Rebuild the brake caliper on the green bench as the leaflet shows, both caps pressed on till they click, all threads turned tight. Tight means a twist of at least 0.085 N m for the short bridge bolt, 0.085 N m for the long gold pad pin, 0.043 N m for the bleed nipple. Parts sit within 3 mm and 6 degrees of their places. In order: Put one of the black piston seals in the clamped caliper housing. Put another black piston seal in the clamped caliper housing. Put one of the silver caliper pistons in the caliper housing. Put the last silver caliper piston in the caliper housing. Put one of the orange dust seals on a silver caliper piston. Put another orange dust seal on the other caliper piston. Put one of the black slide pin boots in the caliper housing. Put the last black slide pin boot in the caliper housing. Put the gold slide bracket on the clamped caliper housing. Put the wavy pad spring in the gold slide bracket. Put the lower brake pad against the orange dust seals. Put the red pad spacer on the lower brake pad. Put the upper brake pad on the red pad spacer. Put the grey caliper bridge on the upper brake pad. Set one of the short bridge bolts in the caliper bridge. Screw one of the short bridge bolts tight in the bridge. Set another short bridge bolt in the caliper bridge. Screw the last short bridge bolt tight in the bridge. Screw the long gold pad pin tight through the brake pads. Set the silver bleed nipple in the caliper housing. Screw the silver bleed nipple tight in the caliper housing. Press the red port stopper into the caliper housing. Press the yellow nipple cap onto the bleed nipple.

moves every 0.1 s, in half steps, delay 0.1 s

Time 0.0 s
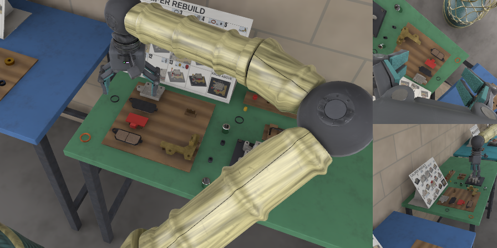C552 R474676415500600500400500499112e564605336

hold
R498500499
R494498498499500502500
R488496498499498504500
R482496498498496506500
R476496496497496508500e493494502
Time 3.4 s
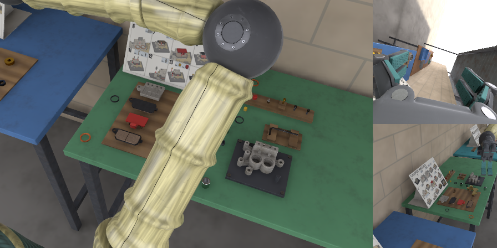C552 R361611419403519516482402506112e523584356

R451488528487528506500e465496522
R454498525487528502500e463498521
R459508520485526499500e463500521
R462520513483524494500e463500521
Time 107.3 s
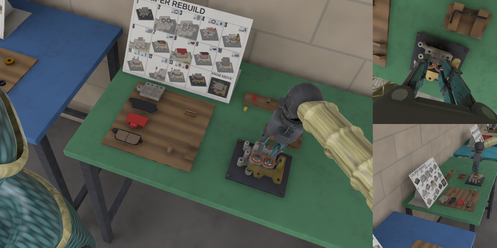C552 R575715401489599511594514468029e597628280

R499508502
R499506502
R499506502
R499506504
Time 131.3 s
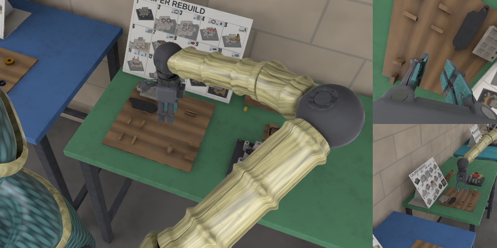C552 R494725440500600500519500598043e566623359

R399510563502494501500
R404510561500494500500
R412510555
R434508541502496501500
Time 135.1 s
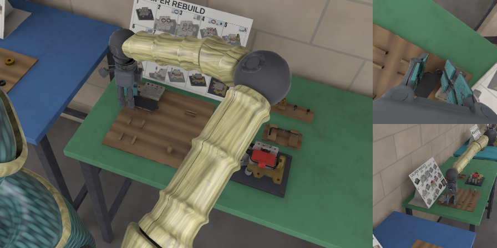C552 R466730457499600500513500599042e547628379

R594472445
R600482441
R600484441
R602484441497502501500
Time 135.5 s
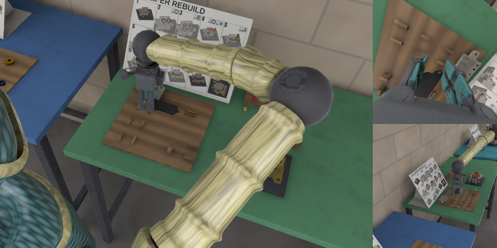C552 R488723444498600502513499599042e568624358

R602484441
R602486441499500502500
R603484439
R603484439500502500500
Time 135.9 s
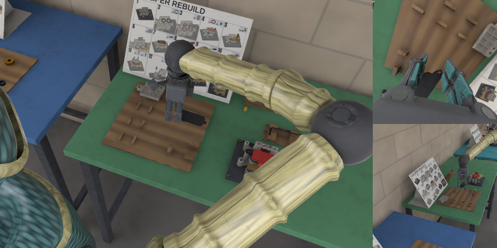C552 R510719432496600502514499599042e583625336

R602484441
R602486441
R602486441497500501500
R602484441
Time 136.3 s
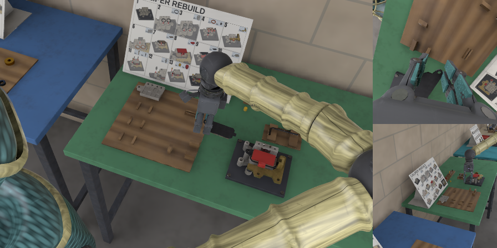C552 R532716419495600503515498599042e594629313

R602486441500502500500
R595492443500502500500
R585502448
R560516467498500499500
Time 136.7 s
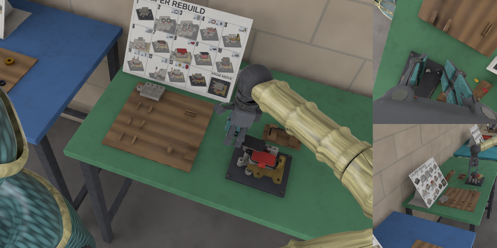C552 R551714408493600503516498599042e599634296

R530524485
R510518495
R503506499
hold
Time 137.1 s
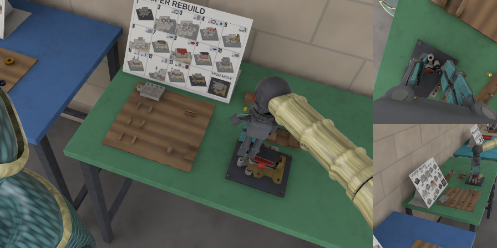C552 R560718403493600502516499599042e601638290

hold
hold
hold
R496496501
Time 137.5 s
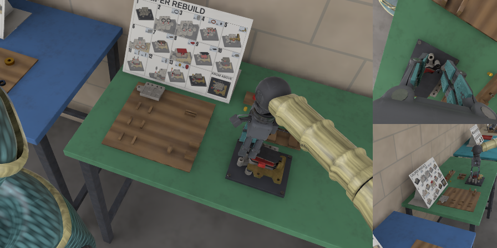C552 R560718403493600502516499599042e601638289

hold
hold
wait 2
R498502499
R498506499
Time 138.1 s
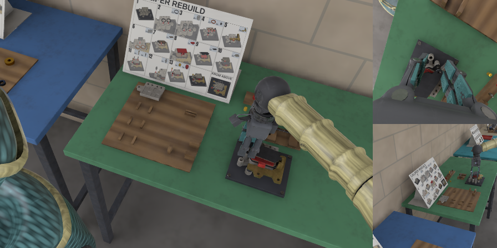C552 R559718403493600502516499599042e601638290

R498506499
R500506500
R500504500
R499504502
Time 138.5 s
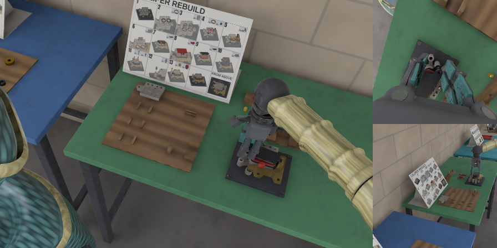C552 R560720403493600502516499599042e601638290

R497504501
R498502499501498498500
R498502499
R500502500500498500500
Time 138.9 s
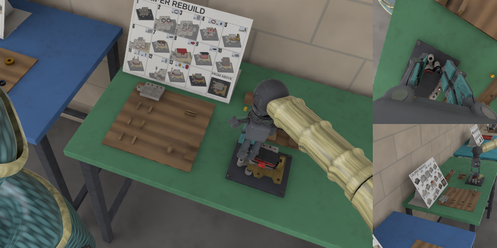C552 R559721403494600503515498599042e601639290

R500502500500498500500
R500504500
R498502499500498500500
R498502499
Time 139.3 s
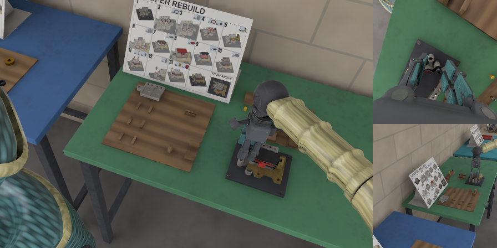C552 R560722403494600503514498599042e601639290

hold
R500502500
R500502500500502500500
R499502502500504500500
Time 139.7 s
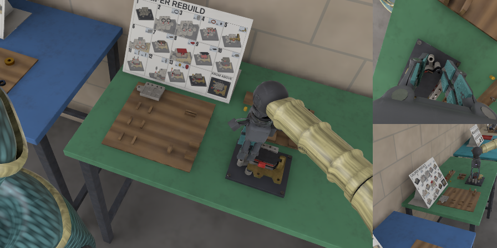C552 R560722403494600502513499599042e601639290

hold
hold
R498500499
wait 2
R501500498
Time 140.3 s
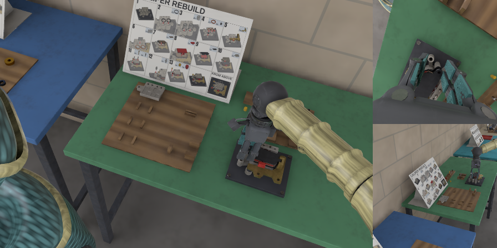C552 R560722403494600502515499599042e601639290

hold
hold
R500500500
hold
hold
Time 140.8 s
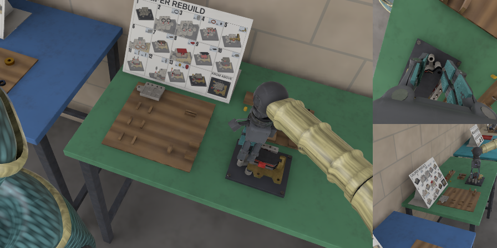C552 R560722403494600502515499599042e601639290

R500500500502500501510
R500500500502500501506
hold
hold
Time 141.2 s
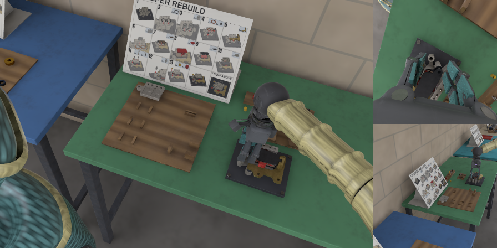C552 R560723403494600503515498599048e601639289

hold
hold
R498484499
R494472504
R472470527
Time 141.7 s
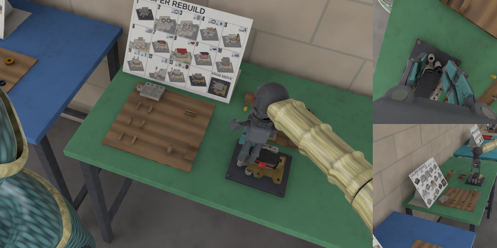C552 R560720403494600503515498599048e601638289

R445478551498502499500
R423494571499506497500
R414510579499508497507
R412516580499508497500
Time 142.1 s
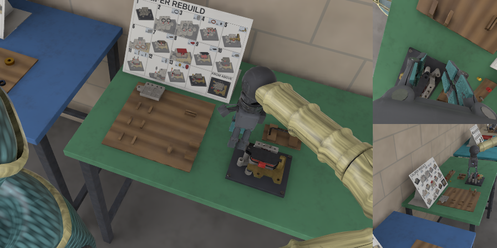C552 R547718414495600502518499598049e595631309

R414516581501506498500
R411516582501506498500e454490611
R411516582501508498508
R411516582501508498500
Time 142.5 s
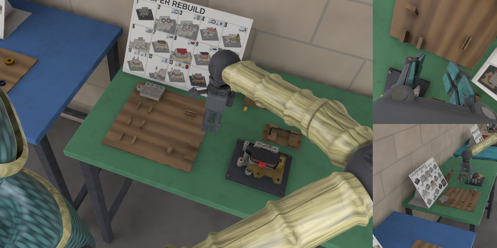C552 R529721432497600501523500597058e585628334

R413516583501508498500
R411518582501508498500
R411516582501506498510
R414516581501506498500
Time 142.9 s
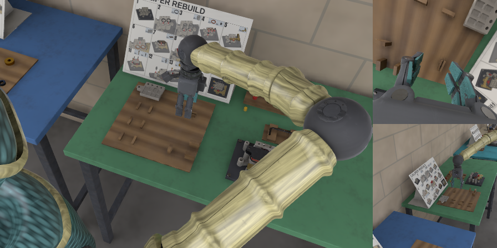C552 R510725450498600500528500596066e570627357

R414516581501508498500
R417516578501508498500
R425514572503506499500
R444510555503504499500
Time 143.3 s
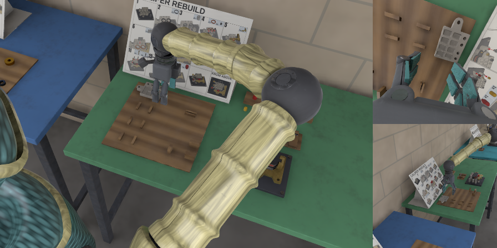C552 R491728467500600499533501594073e554631375

R463506534
R482502517502502501500
hold
hold
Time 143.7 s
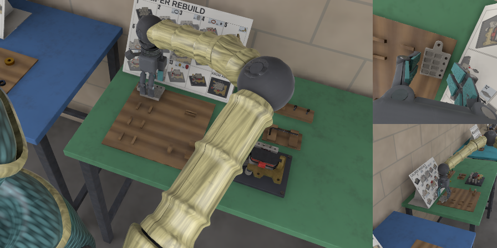C552 R484730473500600500535500594073e549632380

hold
hold
hold
R502500501
R503500499
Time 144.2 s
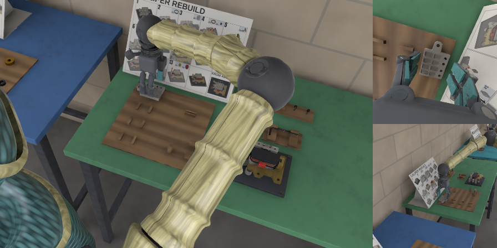C552 R484730473500600500535500594073e549632380

hold
hold
hold
R498508499500496500500
R497514497500494500500
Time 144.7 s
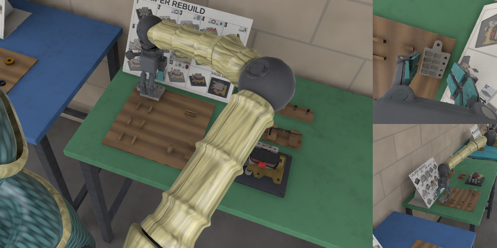C552 R485730473500600500535500594073e549633380

R497520497
R500518500500498500500
R500518500
R500516500
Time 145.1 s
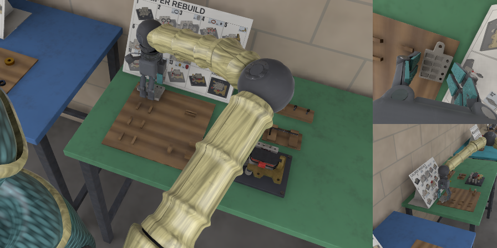C552 R484734473500600500532500595073e550635381

hold
R498502499
R498500499500500500460
R500500500500500500460
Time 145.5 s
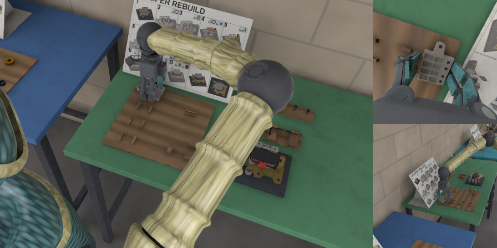C552 R484736472500600500532500595073e550635381

R500500500500500500460
R500500500500500500460
R500500500500500500490
R500500500502500501490
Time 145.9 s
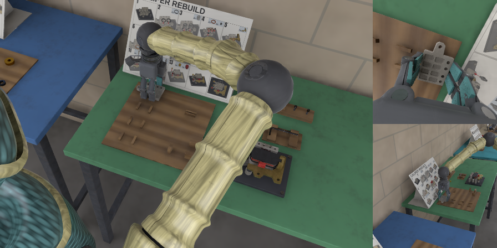C552 R484736473500600500532500595062e550635381

R500500500502500501490
hold
hold
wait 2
R500488500
